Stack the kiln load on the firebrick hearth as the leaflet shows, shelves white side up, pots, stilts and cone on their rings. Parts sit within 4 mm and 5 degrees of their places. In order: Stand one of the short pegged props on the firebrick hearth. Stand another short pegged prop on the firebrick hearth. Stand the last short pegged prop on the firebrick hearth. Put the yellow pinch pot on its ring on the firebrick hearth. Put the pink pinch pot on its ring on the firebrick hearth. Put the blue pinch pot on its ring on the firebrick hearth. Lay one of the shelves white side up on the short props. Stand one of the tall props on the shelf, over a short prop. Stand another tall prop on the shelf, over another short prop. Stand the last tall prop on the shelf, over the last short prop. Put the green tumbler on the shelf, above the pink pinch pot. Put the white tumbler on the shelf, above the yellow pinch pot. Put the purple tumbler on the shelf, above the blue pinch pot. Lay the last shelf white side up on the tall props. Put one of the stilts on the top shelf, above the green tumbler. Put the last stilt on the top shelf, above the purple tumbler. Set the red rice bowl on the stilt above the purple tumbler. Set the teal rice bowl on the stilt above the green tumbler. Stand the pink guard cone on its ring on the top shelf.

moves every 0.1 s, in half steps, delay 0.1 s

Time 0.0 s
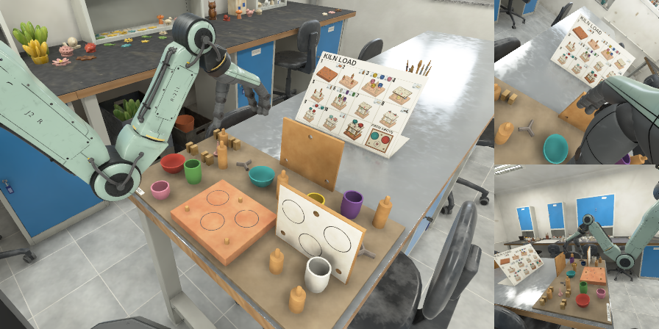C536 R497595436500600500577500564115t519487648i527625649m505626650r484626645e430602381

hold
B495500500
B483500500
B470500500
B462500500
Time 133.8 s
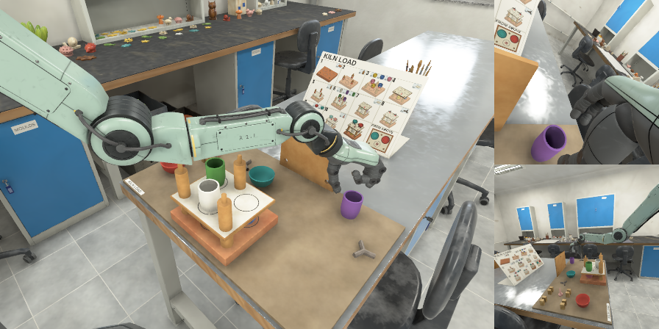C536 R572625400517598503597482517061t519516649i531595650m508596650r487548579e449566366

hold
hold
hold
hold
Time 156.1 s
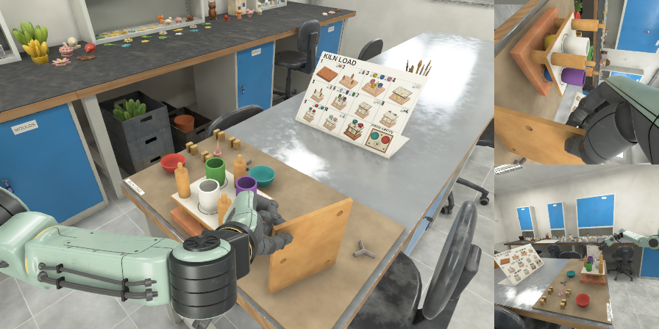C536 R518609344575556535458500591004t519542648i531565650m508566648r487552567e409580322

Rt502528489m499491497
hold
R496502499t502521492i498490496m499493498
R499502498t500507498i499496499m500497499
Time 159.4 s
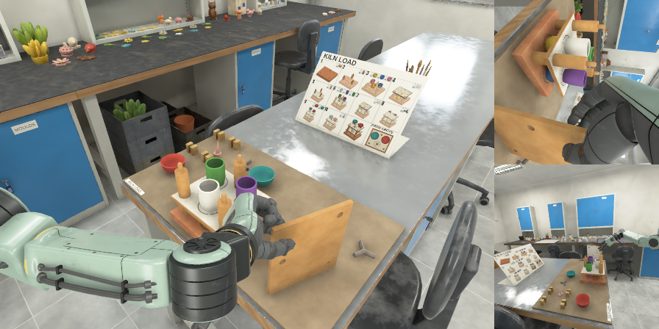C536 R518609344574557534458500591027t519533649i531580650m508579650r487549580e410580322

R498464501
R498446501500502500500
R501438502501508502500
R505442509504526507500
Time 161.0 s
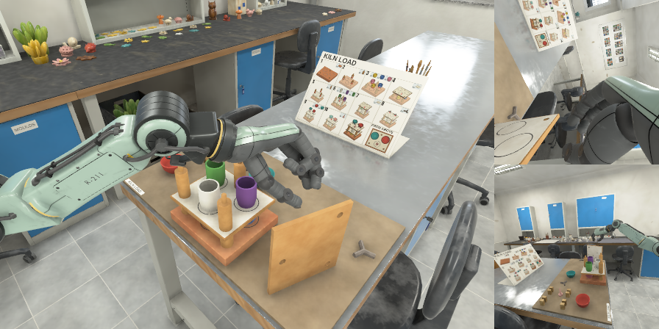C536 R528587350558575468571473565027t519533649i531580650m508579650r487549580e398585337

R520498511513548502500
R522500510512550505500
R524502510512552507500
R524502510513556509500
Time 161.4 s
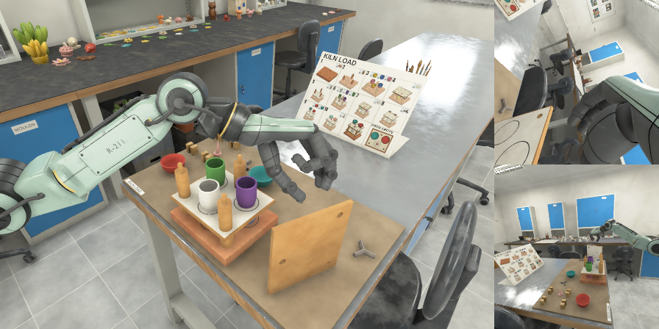C536 R532587352540581458591471531027t519533649i531580650m508579650r487549580e406582344

R523502508514560511500
R523502508515560510500
R523504506515560510500
R520504505515560510500
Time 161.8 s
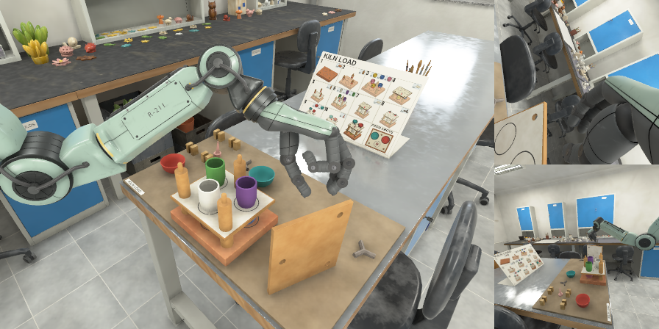C536 R536588353514589456596477484027t519533649i531580650m508579650r487549580e421572353

R520504503517558508500
R517508501519558507500
R516508499520558505500
R516508499521558502500
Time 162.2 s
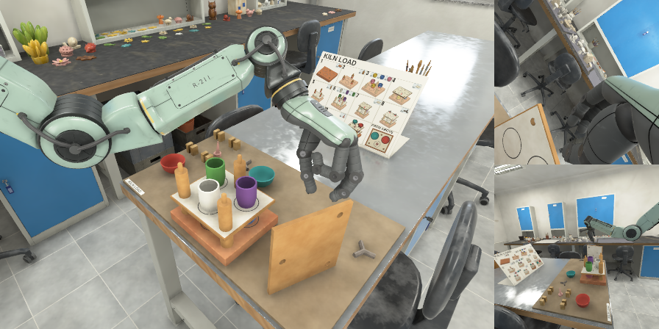C536 R538589354494594466583486446027t519533649i531580650m508579650r487549580e434562358

R515512500521556500500
R512516499520554498500
R507520496516544497500
R503522497512530499500
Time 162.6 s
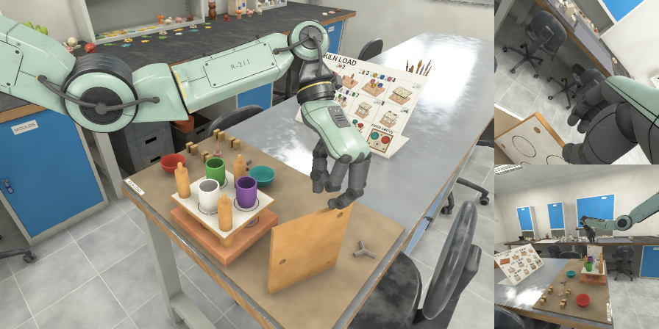C536 R541594355484598487550497413027t519533649i531580650m508579650r487549580e449544360

R499518498508518498500
R500508500
hold
hold
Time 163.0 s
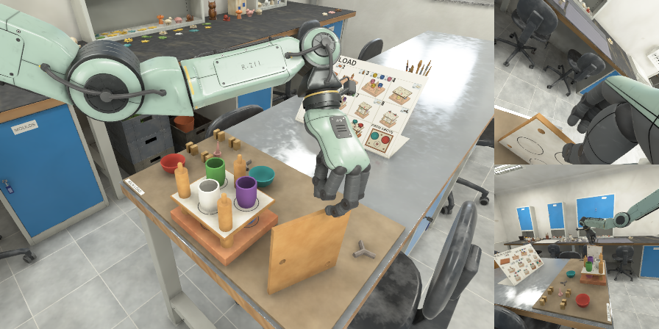C536 R541596355484598492542500409027t519533649i531580650m508579650r487549580e451541360

hold
R496514495501500502500
R493530492501502502500
R493540492
R493540496t500502500i500497500m500498500
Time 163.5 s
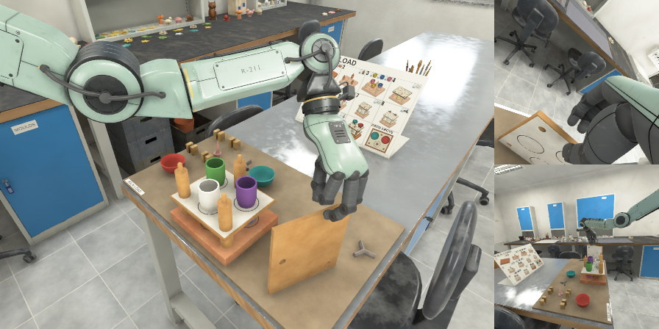C536 R540600354483598492542500409027t519533649i531580650m508579650r487549580e451542359

R493538498t500505500i500494500m500495500
R493532498
R496518499t500505500i500494500m500495500
R500506500t500504500i500494500m500495500
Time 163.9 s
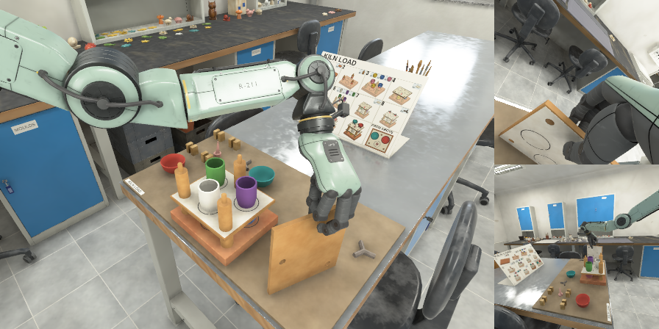C536 R539608353483598492542500409018t519538649i531574650m508575650r487549580e450544359

R500500500t500504500i500494500m500495500
Rt500504500i500494500m500495500
Rt500504500i500494500m500495500
Rt500499500i499498499m500495500
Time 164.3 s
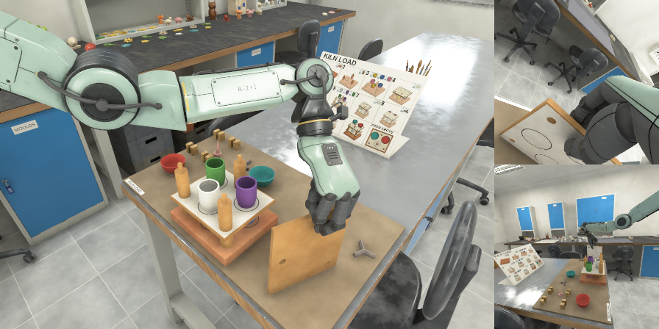C536 R539609353483598492542500409008t519541649i531568651m508569650r487549580e450544359

Rm500497500
Rt501513496i498492497m500495497r500500499
Rt503527491i498487496m499491495r500500496
Rt504535485i497483494m499487492
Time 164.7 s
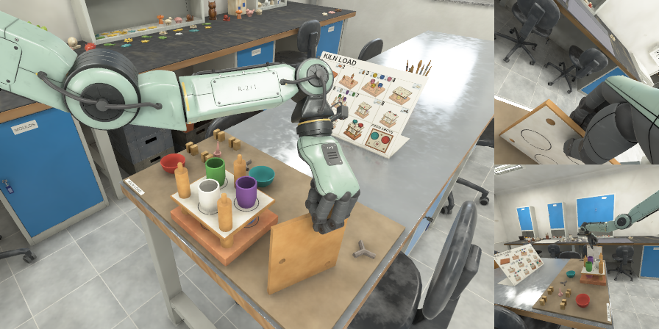C536 R539609353483598492542500409006t519541649i531566650m508566650r487549579e450544359

Rr500500496
Ri496483493m498486493r500500497
R500498500t503532486r500500497
R500482500m498486492r500500497
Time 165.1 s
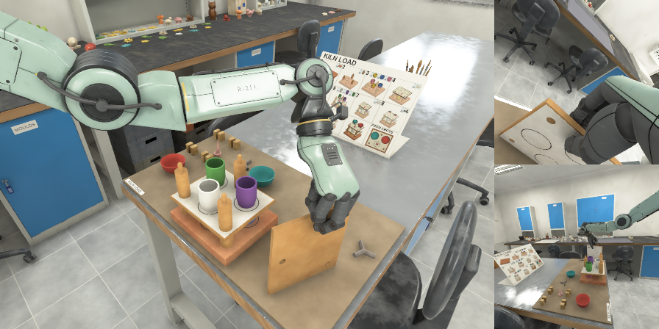C536 R539609353483598492542500409004t520543648i531566650m508566650r487549574e449544359

R500460500r500501497
R501430502500498500500
R499404502500494500500i496483493m500485492r500501497
R495392506502488499500
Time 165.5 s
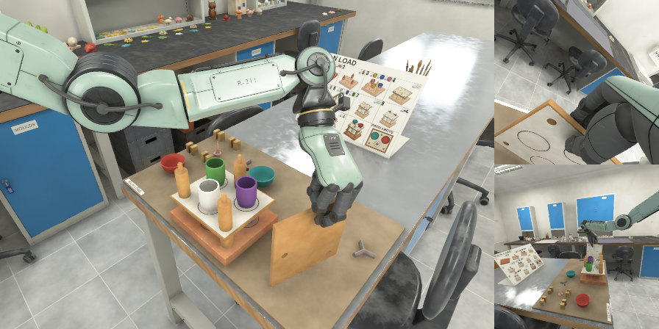C536 R539599353483598492543500410004t519543648i531565650m507567650r487550571e449546359

R492392509504480501500
R489408514505472503500r500501498
R487424518507468502500
R487442518507466504500
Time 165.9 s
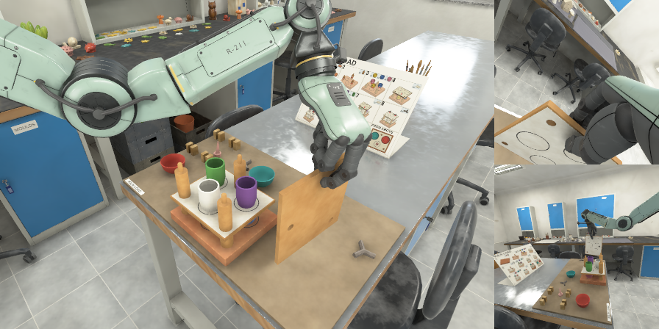C536 R538580355485599493555502417004t519543648i532565650m509567650r487550569e447548358

R487454518507464504500
R489466518507464504500
R489472520507464504500
R491478519507464504500
